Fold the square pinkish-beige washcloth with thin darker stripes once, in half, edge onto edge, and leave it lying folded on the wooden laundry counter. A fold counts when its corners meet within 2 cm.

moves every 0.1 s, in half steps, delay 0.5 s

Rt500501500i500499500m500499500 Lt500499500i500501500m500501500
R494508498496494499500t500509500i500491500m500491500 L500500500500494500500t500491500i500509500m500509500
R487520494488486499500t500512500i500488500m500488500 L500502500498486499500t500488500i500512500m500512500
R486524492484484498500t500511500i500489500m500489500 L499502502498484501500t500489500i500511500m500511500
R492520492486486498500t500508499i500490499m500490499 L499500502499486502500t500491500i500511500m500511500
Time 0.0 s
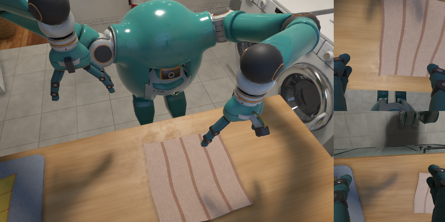C550 R443609363500600500596500528126t500425646i512574647m488574647e384565406 L542622334500600499404499473126t500575645i512426647m488426647e588581390

R496516491486488498500t500507500i500489500m500489500 L501500502500488500500t500493500i500511500m500511500
R498516491486490498500t500506500i500489500m500489500 L502502501500490500500t500494500i500511500m500511500
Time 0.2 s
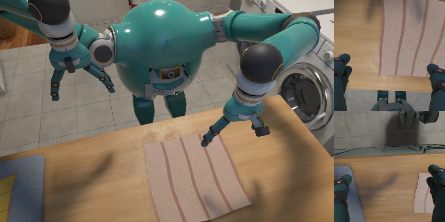C550 R443609362500600500596500529126t500426646i512573647m488573647e384565406 L542622334500600499404499473126t500574646i512427647m488427647e588581390

R498516493486490498500t500506500i500488500m500488500 L500502500500490500500t500494500i500511500m500511500
R496516493486490498500t500507500i500490500m500490500e480548476 L500500500498490499500t500494500i500510500m500510500
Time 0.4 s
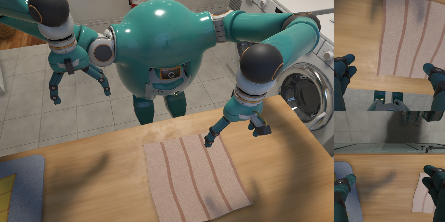C550 R442611362501600496594500533116t500433646i512566647m488566647e381569406 L542622334500600499405499468117t500568646i512434647m488434647e588581391

R496514493486490498500t500507500i500496500m500496500 L500500500498490501500t500493500i500504500m500504500
R498514493485490500500t500508500i500497500m500497500 L501500502499488502500t500492500i500504500m500504500
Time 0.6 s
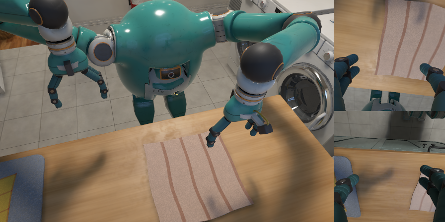C550 R441614361503599489592502539102t500439646i512558647m488558647e378573404 L542622334499600498408498462102t500561646i512441647m488441647e589581391

R505518489481486501500t500503500i500499500m500499500 L501502502499484502500i500500499m500500499
R522530473464474503500t500504500i500492499m500492499 L501502504498470501500t500496500i500507500m500507500
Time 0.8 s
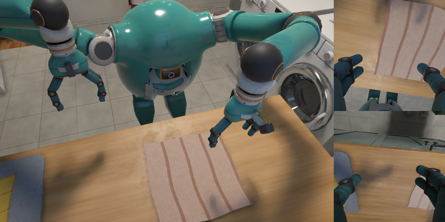C550 R440616359504599484590504543092t500443646i512552647m488552647e375578402 L542622335499600498409498459092t500557646i512448647m488448647e589581391

R538536458455464505500t500502500i500499500m500499500e495502511 L501504504496460501500t500499500i500502500m500502500
R548528461464462509500t500504500e503526449 L499504502496460501500t500497499i500501500m500501500
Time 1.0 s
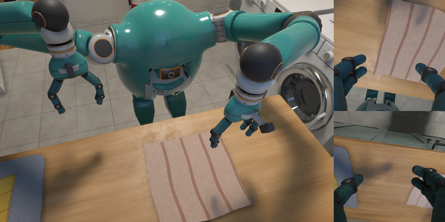C550 R440617358505597478589505546082t500447646i512545647m488545647e373583400 L542622335499600497411498455083t500554646i512454647m488454647e589581391

R553520464476466512500e513562390 L499504502498462501500t500493500i500504500m500504500
R550514466486470513500e535594352 L502502501498464501500t500498500i500499500m500499500
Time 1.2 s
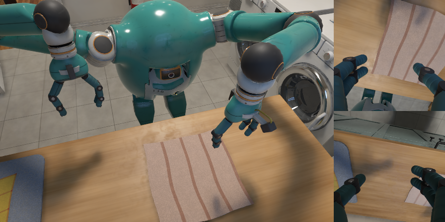C550 R440619357506596473587508549077t500451646i512545647m488545647e371585401 L542622335498600497413497451077t500549646i512455647m488455647e590581392

R548508469496474515500e556596351 L501502502498468501500
R549504472502474517500e572568376 L501502504498470501500
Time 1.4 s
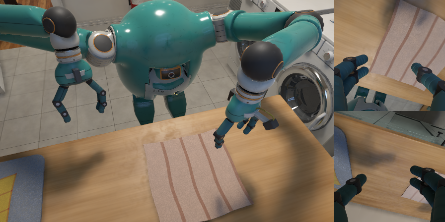C550 R443623353508591459580518557072t500452646i512541646m488541646e371583405 L542623335498600496421496439073t500547646i512457647m488457647e591581392

R555504471507472520500e580534403 L501504504498466501500
R567502466518464526500e586504417 L501504504497458503500e502498501
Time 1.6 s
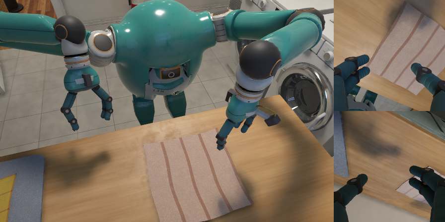C550 R449625349511586450571528565071t500454646i512542647m488542647e371586400 L542623336499600494431495428071t500546646i512458647m488458647e592580393

R574500462526458528500e591480431 L501502502497454503500e504488509
R577498460528456526500e591468446 L501502502495454503500e500488506
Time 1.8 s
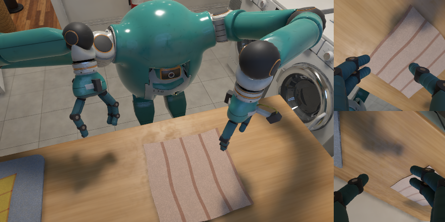C550 R454627345513585449562534571071t500455646i512543647m488543647e374596385 L542623336499600493441494420067t500543646i512459647m488459647e592579394

R574498462527456522500e587468459 L501504504496454501500
R574496464524456517500e581468468 L501504504496454501500
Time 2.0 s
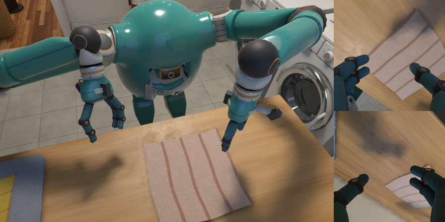C550 R460627342512586451551537578071t500455646i512543647m488543647e381604370 L542624336499600492451493413069t500544646i512458647m488458647e593579394

R569494467519458513500e579468475 L501502504495456503500
R560496470512462507500e562472485 L499502504497462503500
